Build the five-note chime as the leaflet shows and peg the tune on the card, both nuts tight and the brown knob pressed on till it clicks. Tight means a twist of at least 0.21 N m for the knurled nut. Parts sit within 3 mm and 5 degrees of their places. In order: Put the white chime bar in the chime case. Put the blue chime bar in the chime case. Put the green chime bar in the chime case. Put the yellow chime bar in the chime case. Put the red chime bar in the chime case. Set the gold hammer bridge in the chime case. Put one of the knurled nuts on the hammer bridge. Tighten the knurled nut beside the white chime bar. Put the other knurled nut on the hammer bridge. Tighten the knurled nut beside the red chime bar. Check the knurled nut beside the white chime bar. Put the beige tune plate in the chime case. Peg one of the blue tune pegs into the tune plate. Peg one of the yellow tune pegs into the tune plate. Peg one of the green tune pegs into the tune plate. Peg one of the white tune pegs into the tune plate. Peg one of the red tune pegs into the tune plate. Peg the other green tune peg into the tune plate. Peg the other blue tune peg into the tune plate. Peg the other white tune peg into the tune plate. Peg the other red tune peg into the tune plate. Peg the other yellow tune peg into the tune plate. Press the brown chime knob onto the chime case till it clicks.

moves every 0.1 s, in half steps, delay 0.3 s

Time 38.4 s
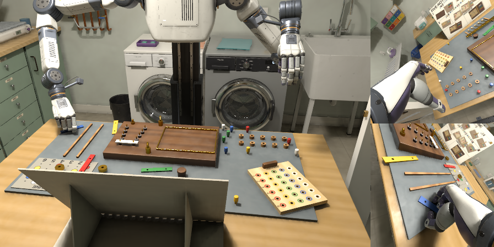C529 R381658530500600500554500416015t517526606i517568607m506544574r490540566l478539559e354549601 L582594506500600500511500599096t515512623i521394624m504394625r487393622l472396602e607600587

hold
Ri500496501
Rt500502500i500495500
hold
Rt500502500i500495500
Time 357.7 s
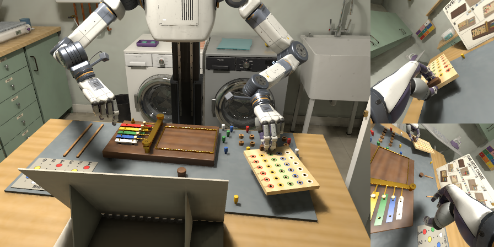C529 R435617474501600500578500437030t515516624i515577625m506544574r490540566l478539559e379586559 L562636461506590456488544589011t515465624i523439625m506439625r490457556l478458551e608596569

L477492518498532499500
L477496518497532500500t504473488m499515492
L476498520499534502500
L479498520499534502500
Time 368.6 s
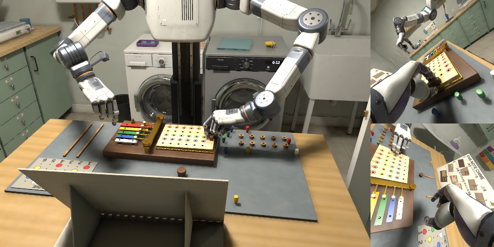C529 R435617474501600500578500437030t515516624i515577625m506544574r490540566l478539559e379586559 L522643490460592506591540488011t516466624i524440625m508440624r490457556l478458551e607558525

Lt500504500i500496500m501496500
Lt500505500i500495500m500495500r500502502l500501502
Lr500501504l500501503
Lt499503500m499498500r500502507l501503504
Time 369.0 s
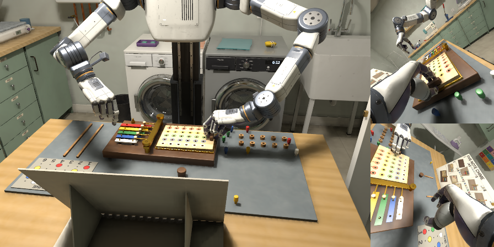C529 R435617474501600500578500437030t515516624i515577625m506544574r490540566l478539559e379586559 L522643490461592506591540488014t516467624i524439625m507438625r490457556l478458551e607558525

Ll501501505
Lr500500504
Lr500500502l500500503
L500498500r500500502
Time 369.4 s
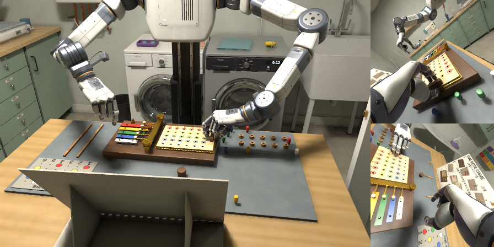C529 R435617474501600500578500437030t515516624i515577625m506544574r490540566l478539559e379586559 L522643490460592506591540488024t516473624i524434625m507433625r490459560l478460554e607558525

L500496500l500500502
L500490500r500500502
L499486502r500501501
L499478502
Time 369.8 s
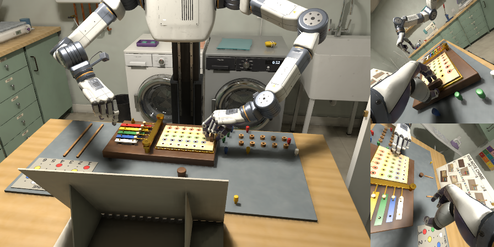C529 R435617474501600500578500437030t515516624i515577625m506544574r490540566l478539559e379586559 L522643490460592506591540488025t515473624i524433625m506433625r490459564l478461558e607558525

L499474502
L501476498501496498500
L503486500502492497500
L507494497501486496500
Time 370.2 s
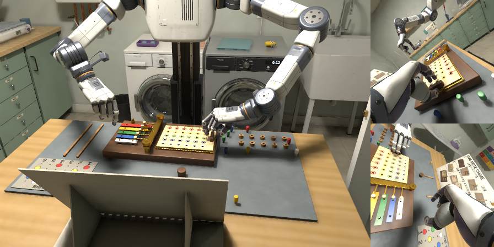C529 R435617474501600500578500437030t515516624i515577625m506544574r490540566l478539559e379586559 L522640490460592506591540488025t515473624i524433625m506433625r490460566l478461559e608557526

L508494496500480493500
L511492495500472493500
L511490495501468491500
L512490496502466490500
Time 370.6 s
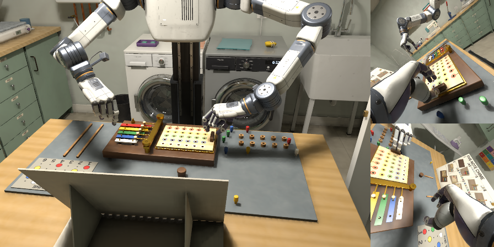C529 R435617474501600500578500437030t515516624i515577625m506544574r490540566l478539559e379586559 L522637490462592505592539493025t515473624i524433625m506433625r490460566l478461559e610554527

L512488494502464490500
L512490494502464490500
L510492492502464490500
L509494494502464490500
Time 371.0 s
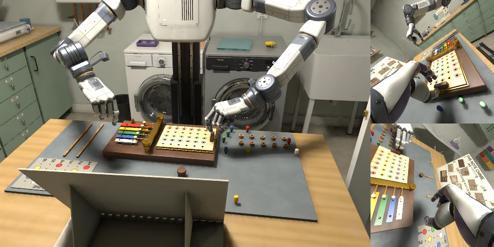C529 R435617474501600500578500437030t515516624i515577625m506544574r490540566l478539559e379586559 L525635489467595498594533513025t515473624i524433625m506433625r490460566l478461559e614550530

L509496494504464491500
L509498494504464491500
L507500493504464491500
L506502495506464492500
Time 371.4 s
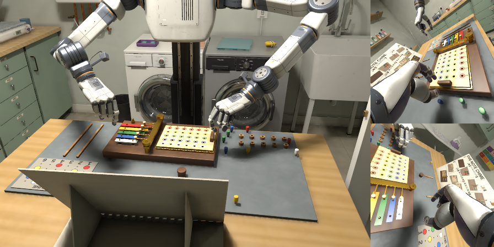C529 R435617474501600500578500437030t515516624i515577625m506544574r490540566l478539559e379586559 L527634487475597493589526537025t515473624i524433625m506433625r490460566l478461559e616543531

L507502493506464492500e487482484
Re499492502 L507504493509464491500e488492486
Re500502500 L507506493509464491500e489502488
L506510495507464493500e490512490
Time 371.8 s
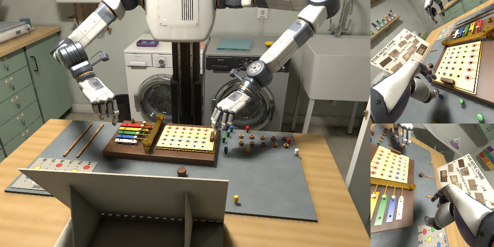C529 R435617474501600500578500437030t515516624i515577625m506544574r490540566l478539559e379586559 L529634486483598491578519559025t515473624i524433625m506433625r490460566l478461559e613537528

Re501508498 L506510495507464493500e493518493
L505512493507464493500e493522493
L503512495507464493500e491526491
L503516495507464493500e490536493
